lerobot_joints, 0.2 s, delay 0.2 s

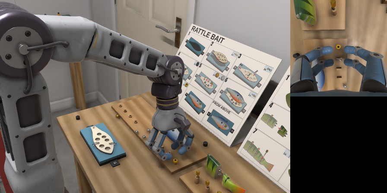R joints -9 -4 124 -13 63 -165, 669 4 32, 0 -21 -98, -100 -1 0, 24, tips 18 -20 131, 18 20 131, -18 21 131, -18 -21 130. Torso joints 175. Camera 292 -506 589, 43 75 -50, 87 -49 0
{"j1.pos": -9.0, "j2.pos": -4.1, "j3.pos": 124.1, "j4.pos": -13.3, "j5.pos": 62.6, "j6.pos": -165.2, "grip.pos": 19, "thumb_x.pos": 18.4, "thumb_y.pos": -20.3, "thumb_z.pos": 130.9, "index_x.pos": 18.4, "index_y.pos": 20.2, "index_z.pos": 130.5, "middle_x.pos": -18.4, "middle_y.pos": 20.6, "middle_z.pos": 130.8, "ring_x.pos": -18.4, "ring_y.pos": -20.6, "ring_z.pos": 130.4, "t1.pos": 175.3}

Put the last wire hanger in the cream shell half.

{"j1.pos": -9.5, "j2.pos": -3.7, "j3.pos": 125.4, "j4.pos": -13.9, "j5.pos": 60.6, "j6.pos": -164.5, "grip.pos": 19, "thumb_x.pos": 18.4, "thumb_y.pos": -20.0, "thumb_z.pos": 130.6, "index_x.pos": 18.4, "index_y.pos": 20.0, "index_z.pos": 130.6, "middle_x.pos": -18.4, "middle_y.pos": 20.5, "middle_z.pos": 131.1, "ring_x.pos": -18.4, "ring_y.pos": -21.4, "ring_z.pos": 130.4, "t1.pos": 175.3}
